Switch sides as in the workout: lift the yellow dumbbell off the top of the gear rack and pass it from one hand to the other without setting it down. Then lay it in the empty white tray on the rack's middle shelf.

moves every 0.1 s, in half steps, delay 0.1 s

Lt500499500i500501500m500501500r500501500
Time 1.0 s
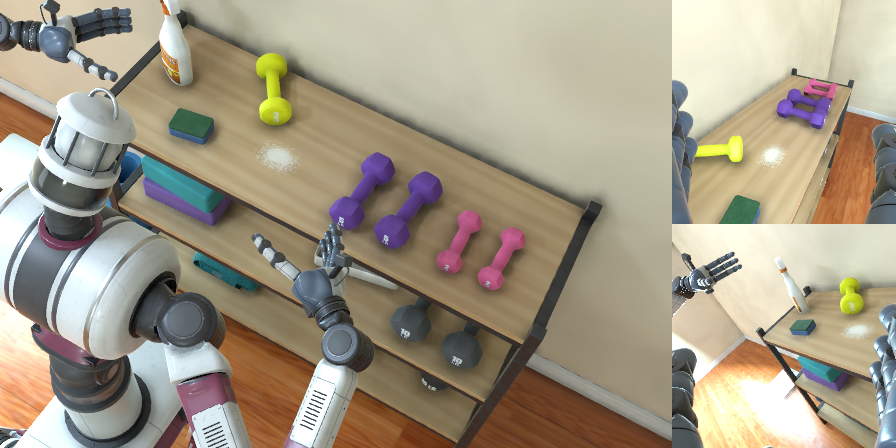C557 R504801434462506592586541532126t500425645i523574647m500574647r477574647e490824315 L412791538600507495495503400126t500576645i523426647m500426647r477426647e286807505

L505504503498500501500t500491500i500509500m500509500r500509500
L511508507493498502500t500488500i500512500m500512500r500512500
L525518514486494507500t500489500i500511500m500511500r500511500
L538528522477492511500t500491500i500511500m500511500r500511500
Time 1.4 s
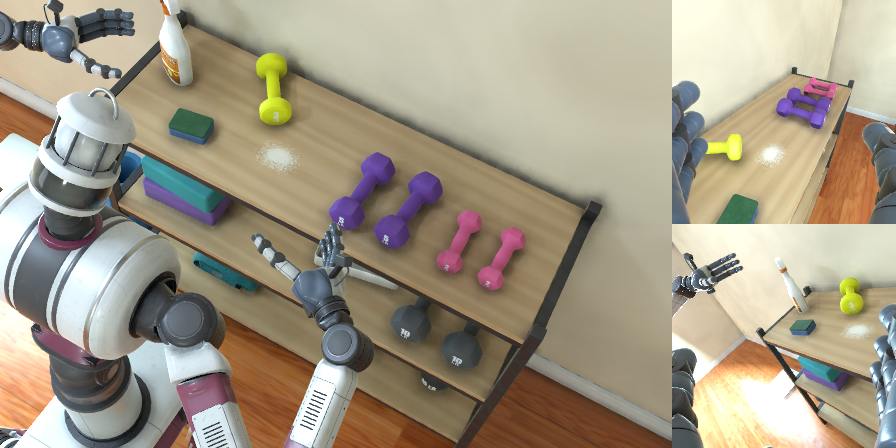C557 R504801434462506592586541532126t500425645i523574647m500574647r477574647e490824315 L413792539600508496496500400113t500567645i523436647m500436647r477436647e286806506

L551536529472490514500t500493500i500511500m500511500r500511500
L553542534468486515500t500494500i500511500m500511500r500511500
L555542534468484515500t500494500i500511500m500511500r500511500
L556542532468484515500t500493500i500511500m500511500r500511500
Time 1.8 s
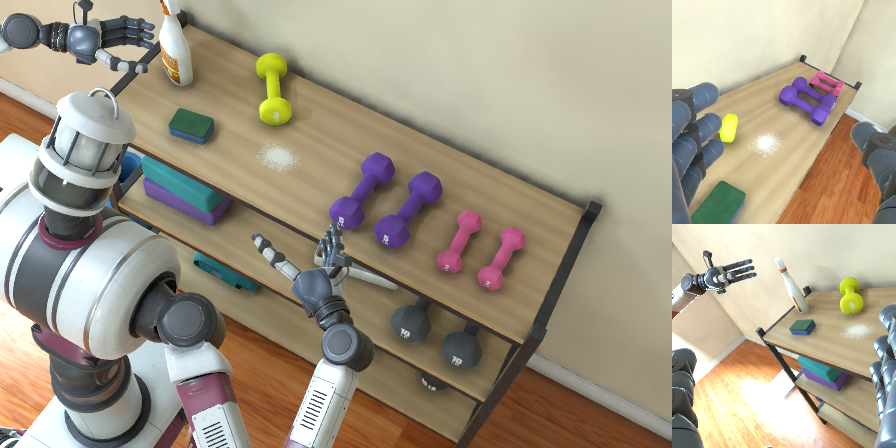C557 R504801434462506592586541532126t500425645i523574647m500574647r477574647e490824315 L424800545598518501504478403093t500559646i523448647m500448647r477448647e293803513

L555542534469482515500t500492499i500510500m500510500r500510500
L555542534469482515500t500491499i500505500m500505500r500505500
L555542534469480515500t500490500i500504500m500504500r500504500
L553542534471478516500t500490500
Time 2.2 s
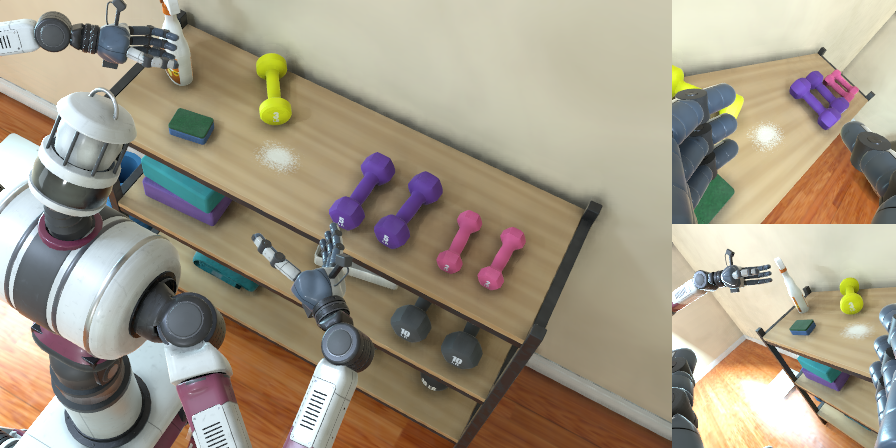C557 R504801434462506592586541532126t500425645i523574647m500574647r477574647e490824315 L436809552596529507519457412075t500551645i523458647m500458647r477458647e304796521

L553540534471478518500t500498500i500503500m500503500r500503500
L554540532471478518500t500488499i500509499m500509499r500509499e575432521
L552542531473476516500t500497500i500501500m500501500r500501500
L550542533475476517500t500488498i500505499m500505499r500505499
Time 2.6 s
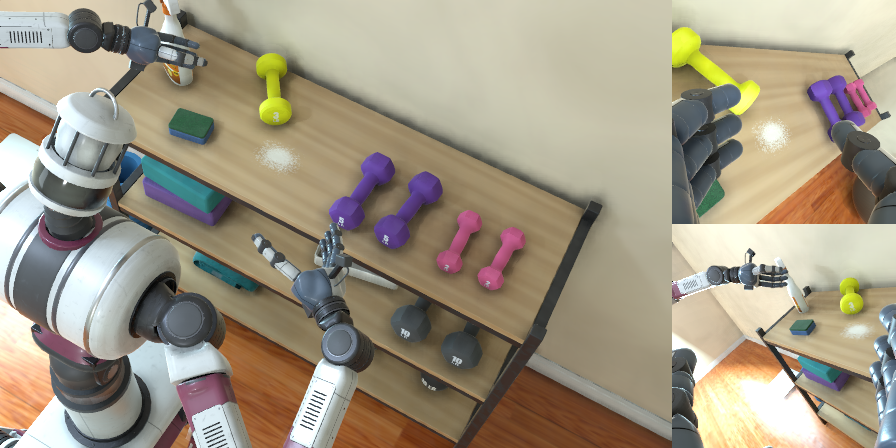C557 R504802434462506592586541532126t500425645i523574647m500574647r477574647e490824315 L447819559590542513537443427061t500542645i523463647m500463647r477463647e318783527

L550538533477474517500t500501500i500496500m500496500r500496500
L550538531477472519500
L548538530477472519500
L547538528479472518500
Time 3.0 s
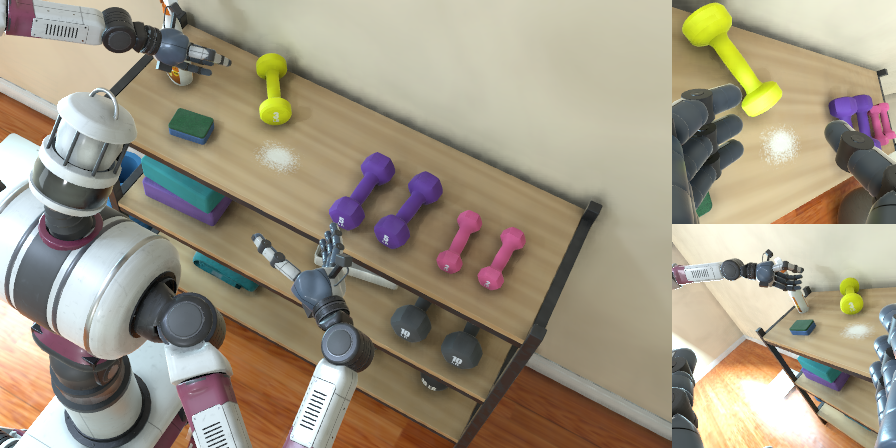C557 R504801434462506592586541532126t500425645i523574647m500574647r477574647e490824315 L457826565582554519554438444059t500539645i523462646m500462646r477462646e338769528

L545536528481472518500
L545534526481472520500e600480488
L545536526481470520500e598492487
L541538525483470520500
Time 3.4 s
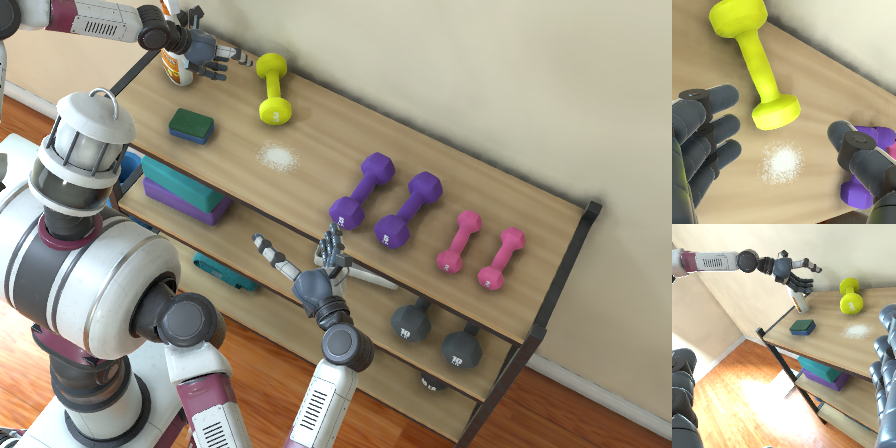C557 R504801434462506592586540532126t500425645i523574647m500574647r477574647e490824315 L467835572567569525574440469063t500541645i523460646m500460646r477460646e359763526

L539538524485470521500
L539532524485470519500e605510476
L536532521487470519500
L535528519489472518500
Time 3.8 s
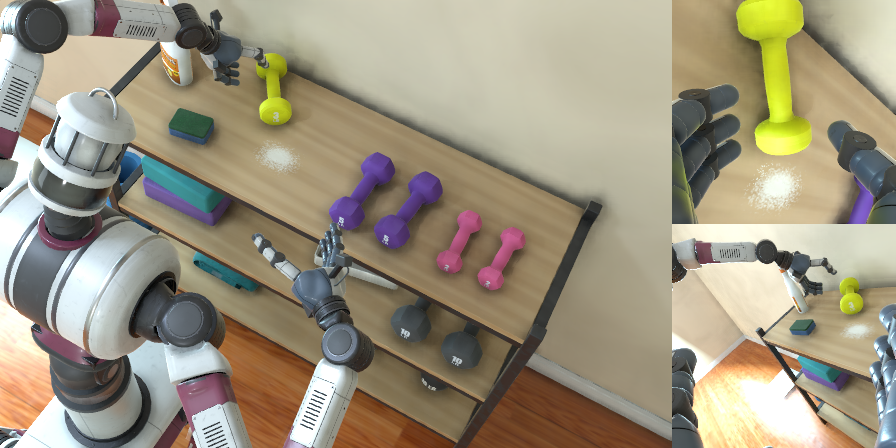C557 R504801434462506592586541532126t500425645i523574647m500574647r477574647e490823315 L475843577551581529586449494063t500542645i523460646m500460646r477460646e380765523

L527524515492478515500
L516516510495486511500
L507506504499492506500
L504502501500496502500
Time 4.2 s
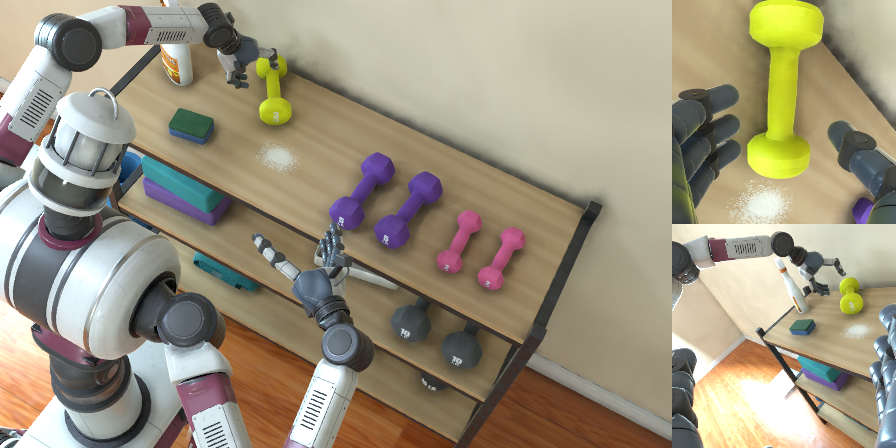C557 R504801434462506592586541532126t500425645i523574647m500574647r477574647e490824315 L480848580538588530590458508063t500542645i523460646m500460646r477460646e395771520

hold
hold
L500502500t500499500i500501500m500501500r500501500
L504508501t500495500i500505500m500505500r500505500
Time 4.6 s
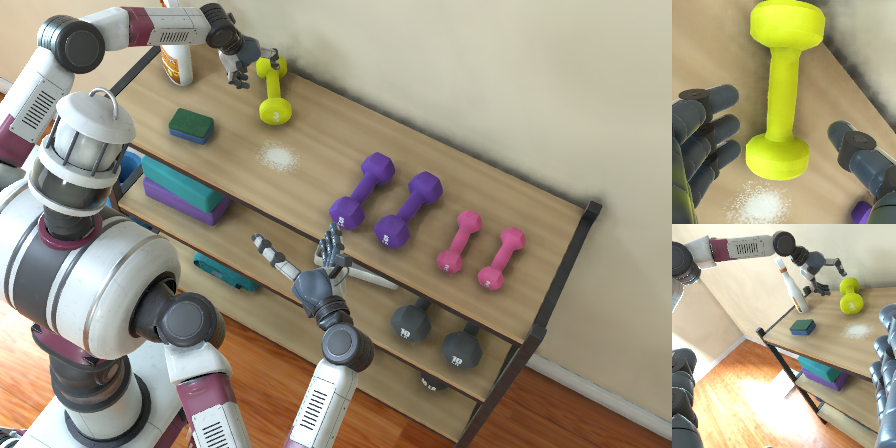C557 R504801434462506592586541532126t500425645i523574647m500574647r477574647e490824315 L480848580537588530590458510063t500542645i523460646m500460646r477460646e396772519

L507520504
L517538506t500495500i500505500m500505500r500505500
L523552508t500495500i500505500m500505500r500505500
L527556509t500492499
